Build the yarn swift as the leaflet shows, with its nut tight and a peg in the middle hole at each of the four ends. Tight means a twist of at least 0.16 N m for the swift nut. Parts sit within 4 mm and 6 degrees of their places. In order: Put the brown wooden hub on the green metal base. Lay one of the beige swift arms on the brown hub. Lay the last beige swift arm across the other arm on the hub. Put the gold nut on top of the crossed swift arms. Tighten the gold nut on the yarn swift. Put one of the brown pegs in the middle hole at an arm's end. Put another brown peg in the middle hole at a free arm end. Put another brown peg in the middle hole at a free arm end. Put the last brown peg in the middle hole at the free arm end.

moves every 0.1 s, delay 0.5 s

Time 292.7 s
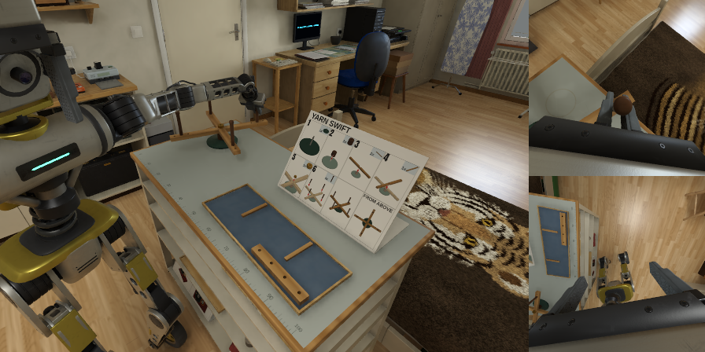C534 R434533317500600500450500414110e372512304 L490634581522580556593500464028e424588503

L496487491
L494480486500500500505
L492471483
L491462483500500500507e483498504
L493461485e490497502
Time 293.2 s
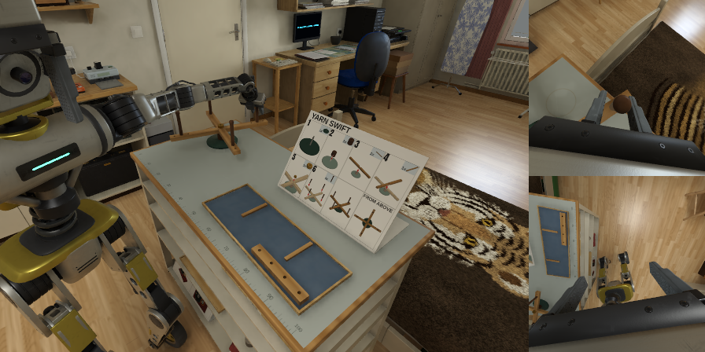C534 R434533317500600500450500414110e372512304 L490633580522580556593500464036e423588503

L496465489500500500503e497494502
L498473494e501493501
L500482497e503496500
L501491499
L500497500
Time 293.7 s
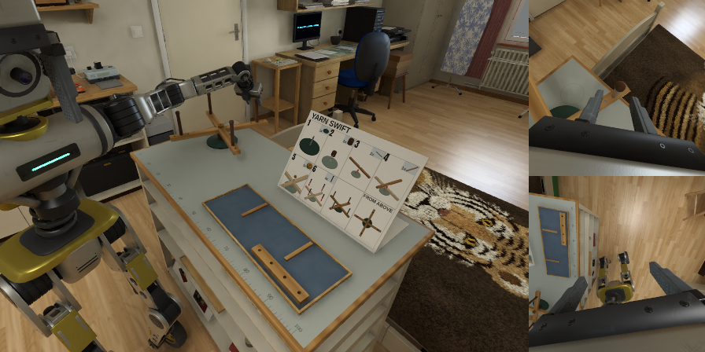C534 R434533317500600500450500414110e372512304 L486616571522580556593500463047e413586505

hold
hold
hold
hold
hold
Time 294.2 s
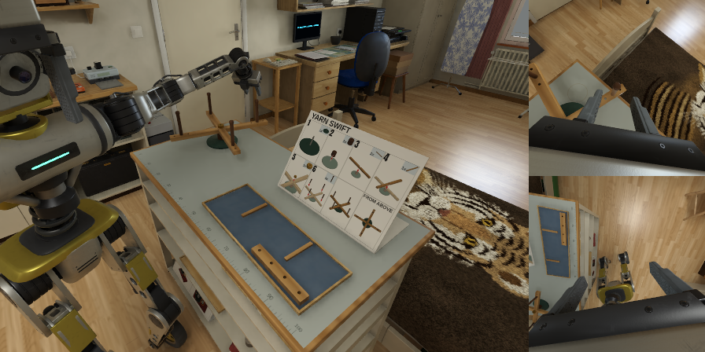C534 R434533317500600500450500414110e371512304 L486607570522580556593500464050e413584505

hold
hold
hold
hold
hold
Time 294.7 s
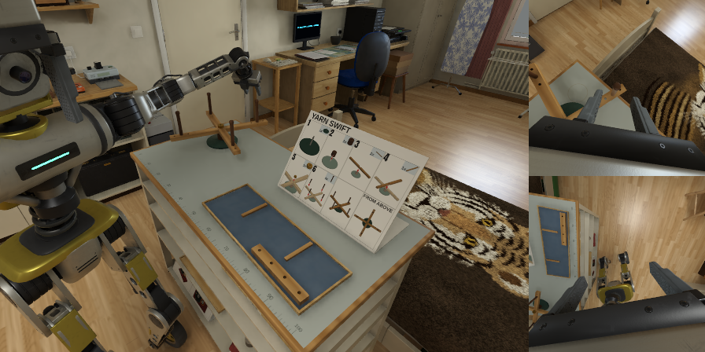C534 R434533317500600500450500414110e371512304 L486607570522580556593500464050e413584505

hold
hold
hold
hold
hold
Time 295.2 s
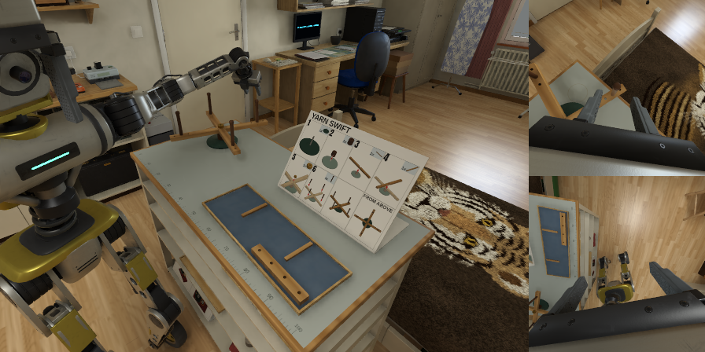C534 R434533317500600500450500414110e371512304 L486607570522580556593500464050e413584505

done
